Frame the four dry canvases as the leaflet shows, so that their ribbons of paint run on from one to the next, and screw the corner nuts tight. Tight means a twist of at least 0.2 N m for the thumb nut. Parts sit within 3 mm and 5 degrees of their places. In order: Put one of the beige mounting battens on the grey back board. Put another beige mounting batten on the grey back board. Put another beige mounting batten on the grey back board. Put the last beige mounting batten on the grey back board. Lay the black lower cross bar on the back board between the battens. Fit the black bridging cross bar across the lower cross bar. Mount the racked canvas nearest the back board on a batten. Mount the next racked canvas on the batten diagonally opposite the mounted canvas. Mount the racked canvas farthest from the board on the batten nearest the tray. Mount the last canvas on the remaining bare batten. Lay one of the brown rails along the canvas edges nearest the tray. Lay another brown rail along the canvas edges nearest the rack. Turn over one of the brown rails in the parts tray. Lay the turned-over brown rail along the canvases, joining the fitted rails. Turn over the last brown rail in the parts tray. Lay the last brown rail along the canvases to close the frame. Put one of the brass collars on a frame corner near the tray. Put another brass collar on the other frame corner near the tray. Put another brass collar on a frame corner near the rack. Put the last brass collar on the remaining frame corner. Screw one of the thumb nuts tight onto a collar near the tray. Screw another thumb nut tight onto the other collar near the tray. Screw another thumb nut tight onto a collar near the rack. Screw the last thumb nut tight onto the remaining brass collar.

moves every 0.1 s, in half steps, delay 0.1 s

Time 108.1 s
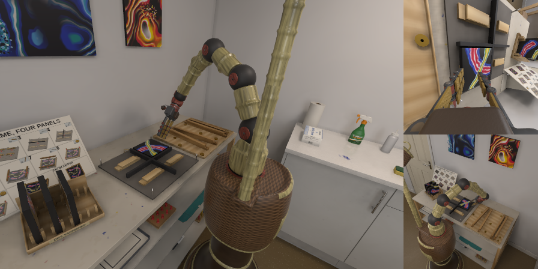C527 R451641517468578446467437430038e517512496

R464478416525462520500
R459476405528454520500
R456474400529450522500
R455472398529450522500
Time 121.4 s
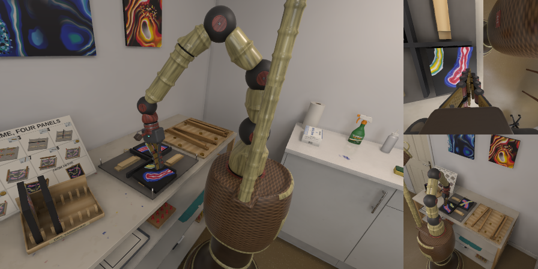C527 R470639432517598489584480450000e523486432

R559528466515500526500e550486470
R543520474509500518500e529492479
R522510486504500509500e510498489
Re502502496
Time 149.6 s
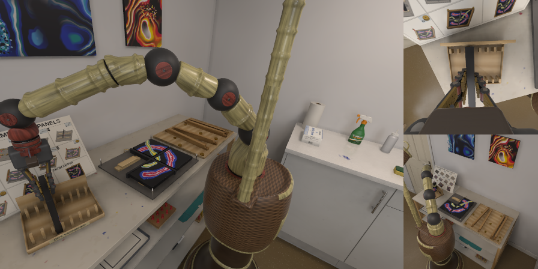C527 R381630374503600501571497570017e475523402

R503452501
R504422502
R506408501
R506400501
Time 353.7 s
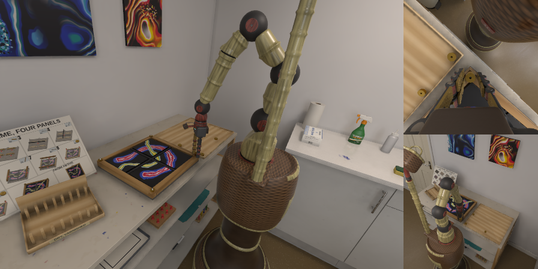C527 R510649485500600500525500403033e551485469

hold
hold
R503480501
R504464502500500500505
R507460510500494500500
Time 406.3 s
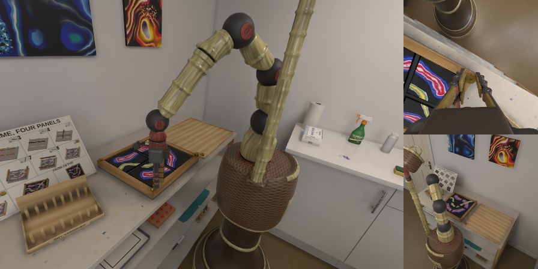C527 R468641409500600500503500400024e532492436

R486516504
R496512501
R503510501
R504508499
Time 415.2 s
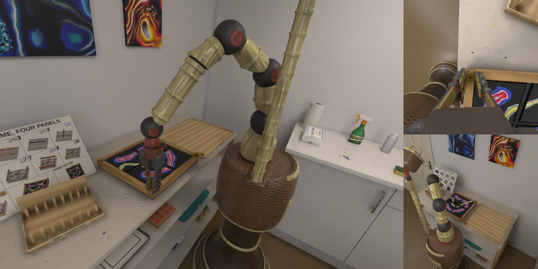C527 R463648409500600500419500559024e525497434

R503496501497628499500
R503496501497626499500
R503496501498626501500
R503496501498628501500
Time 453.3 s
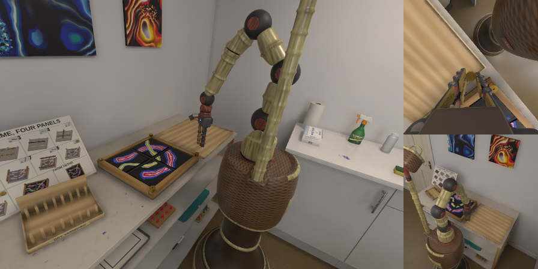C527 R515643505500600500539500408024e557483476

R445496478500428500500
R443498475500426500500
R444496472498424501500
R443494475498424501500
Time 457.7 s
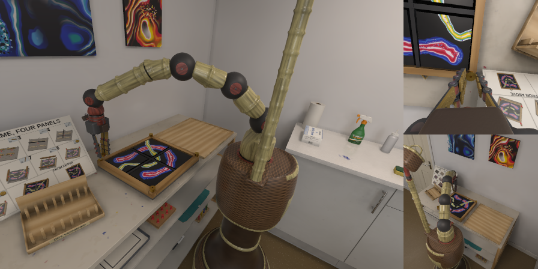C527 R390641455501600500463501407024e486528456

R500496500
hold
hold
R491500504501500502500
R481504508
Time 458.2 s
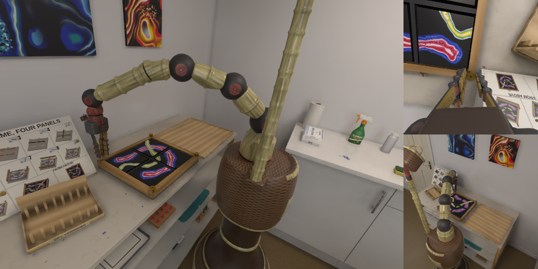C527 R388641455501600500466500406024e485530456

R484510508
R493512504
R503512501
R504508499
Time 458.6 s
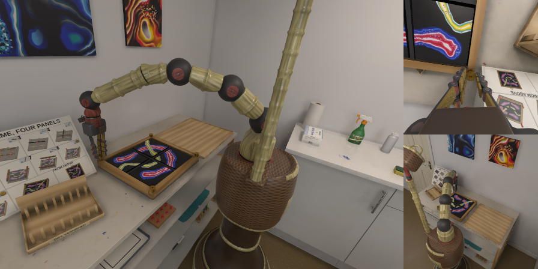C527 R385645456501600500466501406024e483533456

R503504501
hold
R501498502
R504500502
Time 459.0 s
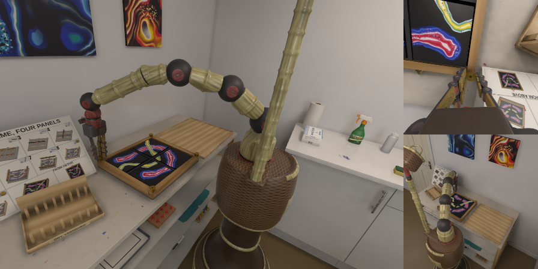C527 R385646456501600501466501406024e483534456

R506500501
hold
R504500499
hold
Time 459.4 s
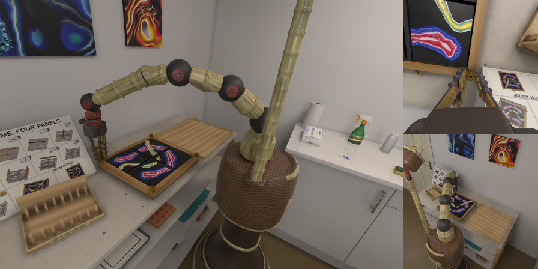C527 R386646456501600500466501406024e483534456

R503498501
R503500501
R503502501
hold
hold
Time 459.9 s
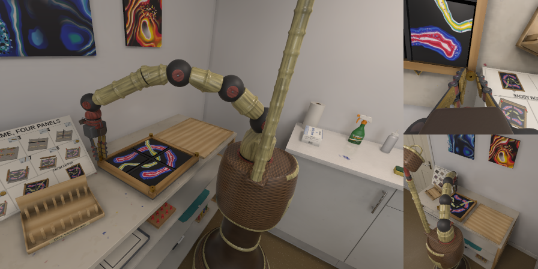C527 R386646456500600501466501406024e483535456

R503502501500548500500
R503502501500596500500
R503502501498624501500
R503502501498626501500
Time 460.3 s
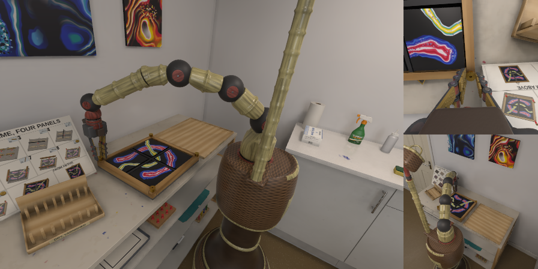C527 R386647456501600500440501420024e482535456

R503502501500628500500
R503502501500628500500
R503502501498628501500
R503502501498626501500
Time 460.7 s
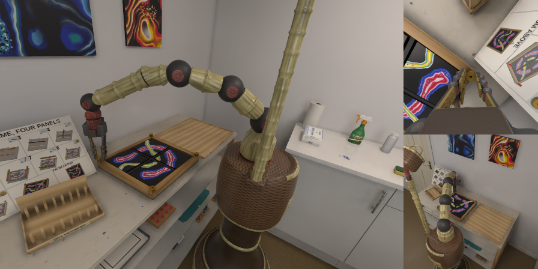C527 R386647456501600500400501495024e482535456

R503502501498626501500
R503502501498628501500
R503502501498628501500
R503502501498628501500
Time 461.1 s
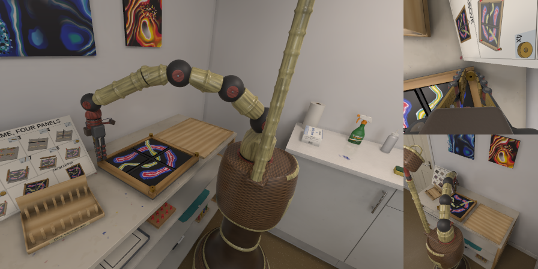C527 R386647456501600500431500573024e482535456

R503502501498626501500
R503502501498628501500
R503502501498628501500
R503502501498628501500
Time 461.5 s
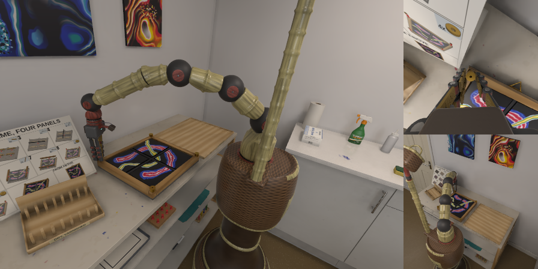C527 R386647456500600500511500599024e483535456

R503502501498626501500
R503502501498626501500
R503502501498628501500
R503502501499628503500
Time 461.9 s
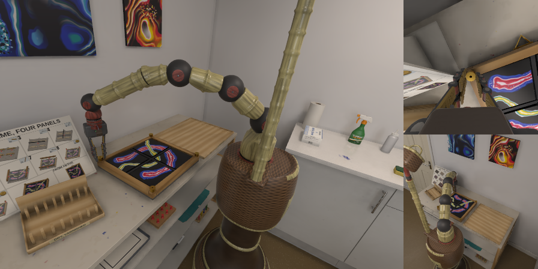C527 R386647456500600500589500546024e483535456

R503502501499628503500
R503502501499626503500
R503502501498626501500
R503502501498628501514
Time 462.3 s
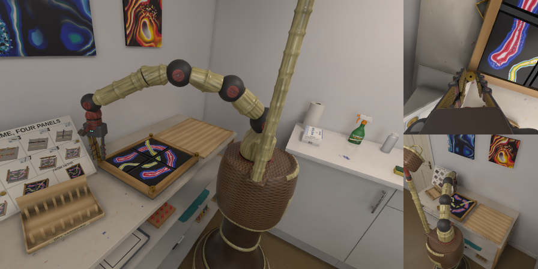C527 R386647456500600500596500472024e483535456

R503502501498628501508
R503502501500620500500
R503500501500578500500
R503500501501534502500
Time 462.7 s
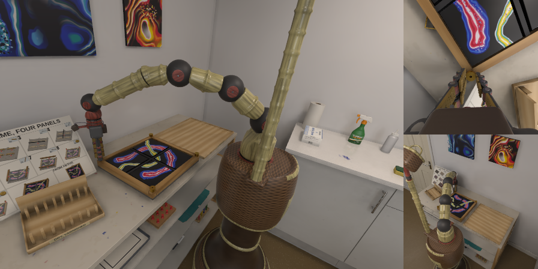C527 R386647456501600501534500406026e482536456

hold
hold
hold
hold
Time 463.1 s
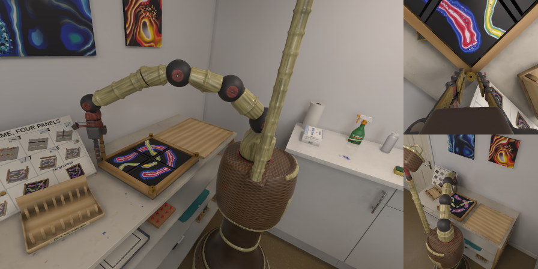C527 R386647456500600501528501404032e483535456

R503498501
hold
hold
hold
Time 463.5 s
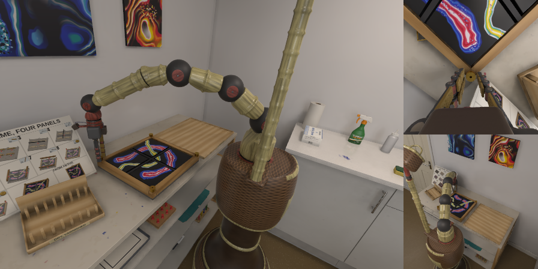C527 R386647456500600501528501404032e483535456

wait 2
R503496501500452500500
R503496501500402500500
R504496502500374500500
R506496501500374500500
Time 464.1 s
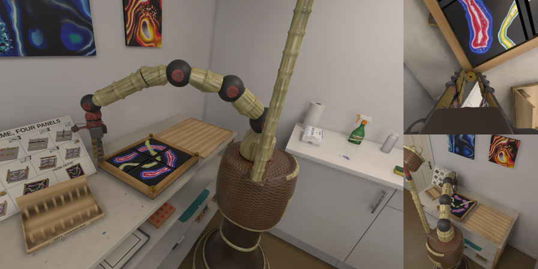C527 R386648456500600501573501431032e483535456

R506496501500374500500
R504496499500374500500
R503496501500372500500
R503496501500372500500
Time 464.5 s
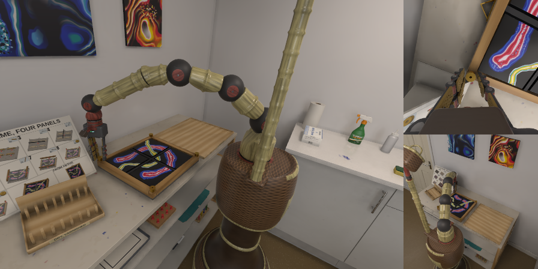C527 R386648456500600500600500501032e483534456

R503496501500374500500
R503496501501374502500
R503496501501374502500
R506496501501372502500
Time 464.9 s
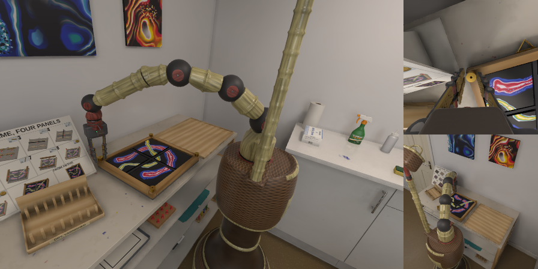C527 R386648456499600500563501577032e483535456

R506496501502372499500
R504496502502372499500
R503498501500374500500
R503498501500374500500
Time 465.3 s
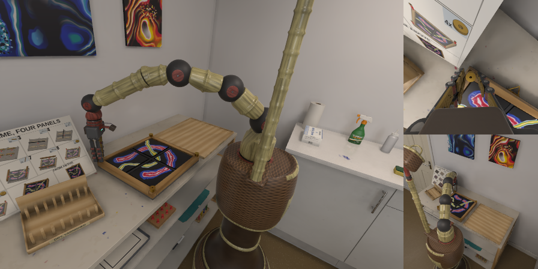C527 R386648456500600500480500598032e483535456

R503496501501374502500
R503496501501372502500
R504496499500372500500
R504496499500374500500
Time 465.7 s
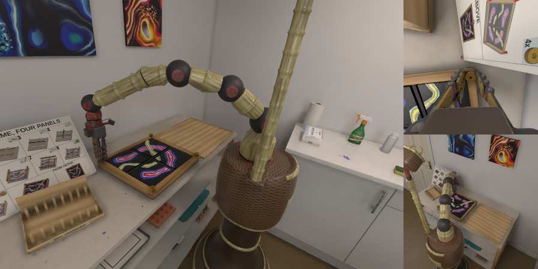C527 R386648456500600500412501548032e483535456

R503496501501374502500
R503496501501374502500
R503496501501372502500
R503496501500372500481
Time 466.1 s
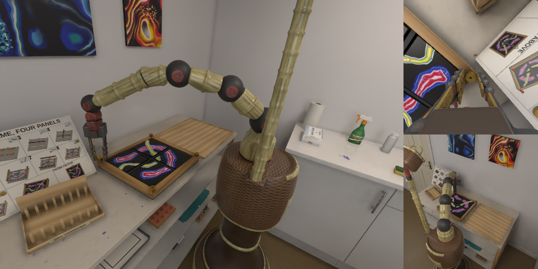C527 R386648456501600500407501463032e482535456

R504496502500374500500
R504496502500382500500
R504496499501422502500
R504496499501474502500
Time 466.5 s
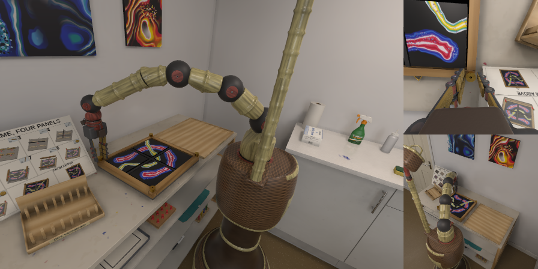C527 R386648456501600500468500405029e482535456

R504496499500542500500
R503496501500594500500
R504496499500622500500
R504496499498628501500
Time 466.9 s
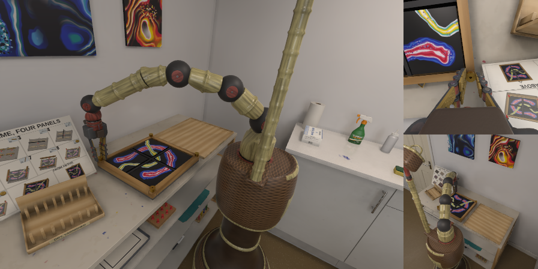C527 R386648456501600501427501432024e482535456

R504496499498628501500
R504496499498628501500
R504496499498626501500
R504496499498626501500
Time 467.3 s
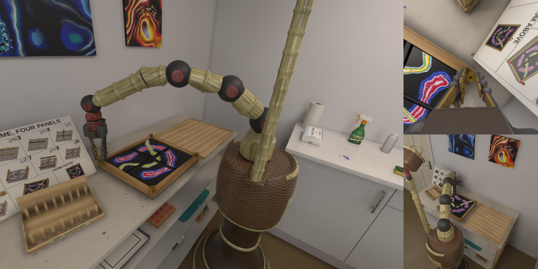C527 R386648456501600500401501513024e482535456

R503496501498626501500
R502496499498628501500
R502496499498628501500
R502494499498628501500
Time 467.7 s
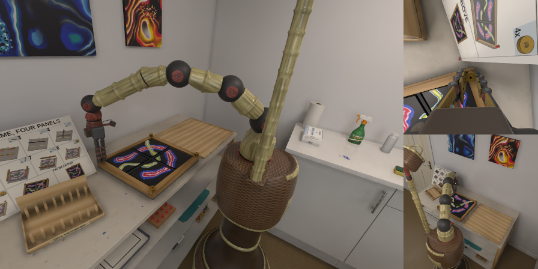C527 R386648456501600500447500585024e482536456

R502494499498626501500
R502494499498626501500
R503496501498628501500
R503496501499628503500
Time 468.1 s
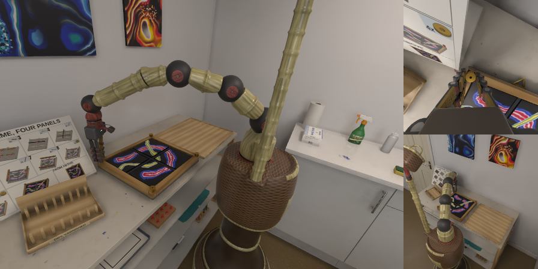C527 R386648456501600500520500598024e482535456

R503494501499628503500
R503494501498626501500
R503494501498626501500
R503494501498626501500
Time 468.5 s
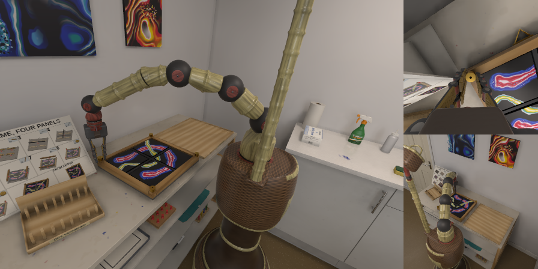C527 R386648455500600500593500537024e483535456

R503494501499628503500
R503494501499628503500
R503494501498628501500
R504494502498626501515
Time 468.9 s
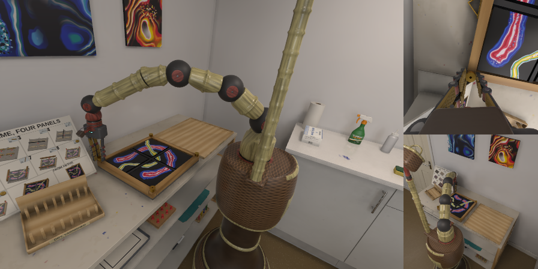C527 R386648455500600500593500462024e483535456

R504494502499626503509
R504494502501620502500
R504496502500580500500
R504498499
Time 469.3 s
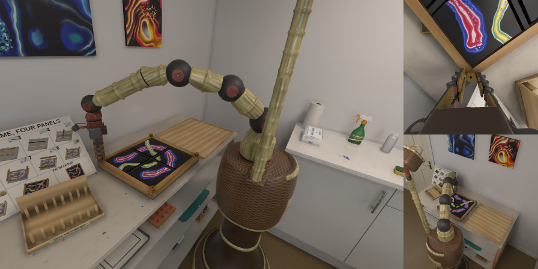C527 R386648456500600501534501406033e483535456

hold
hold
hold
hold
hold
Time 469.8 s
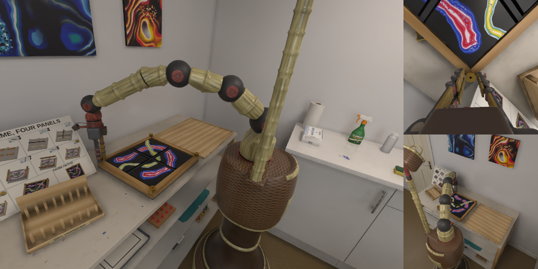C527 R386648456500600501529501404033e483535456

R503496501500452500500
R503496501500404500500
R503496501501376502500
R504496502501374502500
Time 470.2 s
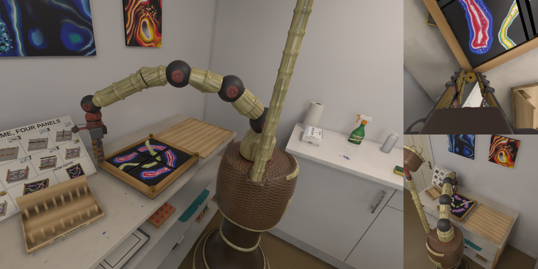C527 R386648456500600501573501431033e483535456

R504494502500372500500
R506496501500372500500
R503496501500372500500
R504496499500374500500
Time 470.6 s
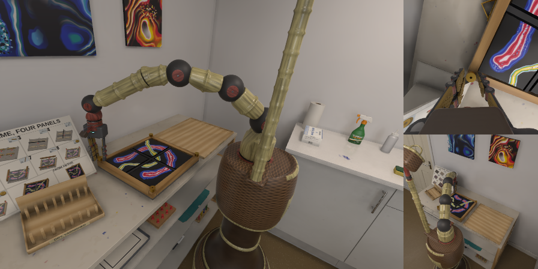C527 R386648456499600500600501501033e483535456

R503494501502374499500
R504496502501374502500
R503496501501372502500
R504496499500374500500
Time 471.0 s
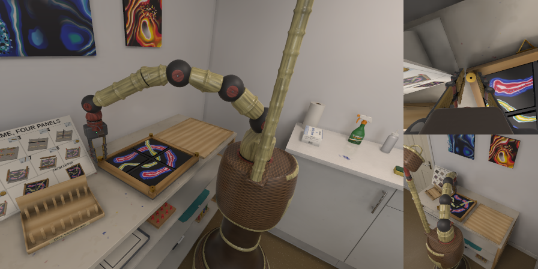C527 R386648456499600499554501584033e483535456

R504496499502374499500
R503496501502374499500
R503496501501372502500
R503496501500372500500
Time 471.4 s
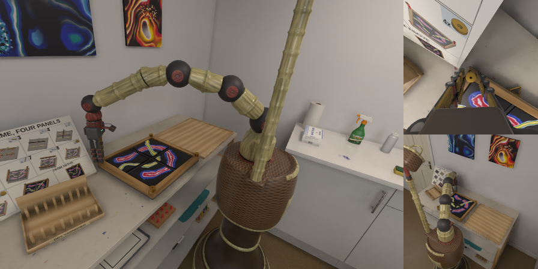C527 R386648456501600500481500598033e482535456

R504496502500374500500
R504496502500374500500
R503494501501374502500
R504494499501372502500
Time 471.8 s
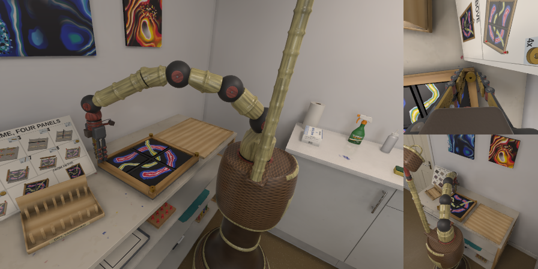C527 R386648456501600500408501538033e482536456

R504494499501372502500
R503496501500374500500
R503496501500374500500
R503498501500374500480
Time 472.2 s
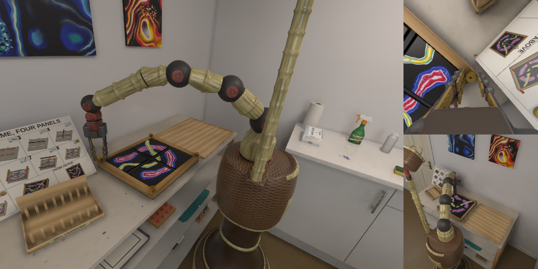C527 R386648456501600500411501454033e482536456

R504496502501374502500
R503494501501382502500
R504494499500422500500
R504496499500474500500
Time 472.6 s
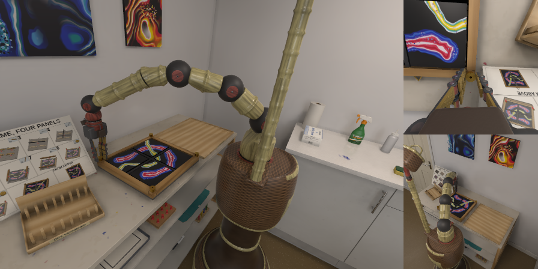C527 R386648456501600500468501405025e482536456

R504496502500542500500
R503496501500594500500
R503496501500622500500
R503496501500628500500
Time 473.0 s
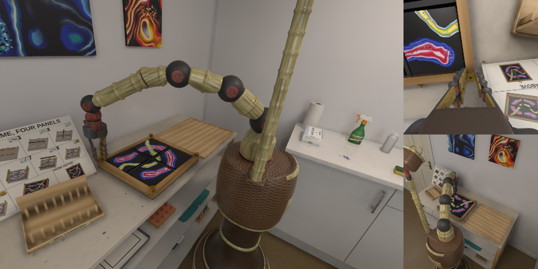C527 R386648456501600500434501425024e482536456

R504496502498626501500
R504496502498626501500
R504496502500628500500
R503496501500628500500
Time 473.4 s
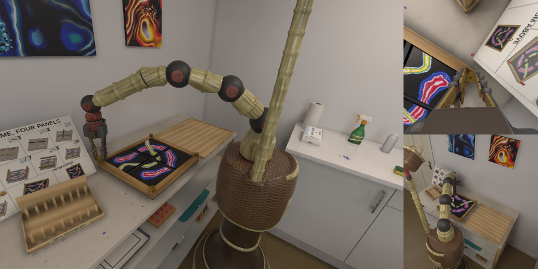C527 R386648456501600500401501513024e482536456

R504496499500626500500
R504496499498626501500
R504496499498628501500
R504496499498628501500
